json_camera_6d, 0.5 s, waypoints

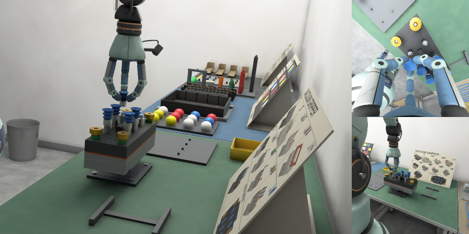R -128 -53 1063, -11 96 25, 14 26 -96, 15, tips 0 -16 145, 13 8 145, -14 7 145. Base. Camera 401, 10 -96 -24
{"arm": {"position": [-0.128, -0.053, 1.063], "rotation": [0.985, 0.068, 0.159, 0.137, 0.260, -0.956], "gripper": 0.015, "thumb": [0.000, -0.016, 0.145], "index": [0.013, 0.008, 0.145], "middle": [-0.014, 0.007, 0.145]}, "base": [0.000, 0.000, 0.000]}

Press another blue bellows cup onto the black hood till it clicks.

{"arm": {"position": [-0.129, -0.045, 1.065], "rotation": [0.985, 0.067, 0.160, 0.138, 0.255, -0.957], "gripper": 0.001, "thumb": [0.000, 0.000, 0.136], "index": [-0.008, -0.006, 0.131], "middle": [0.007, -0.003, 0.132]}, "base": [0.000, 0.000, 0.000]}
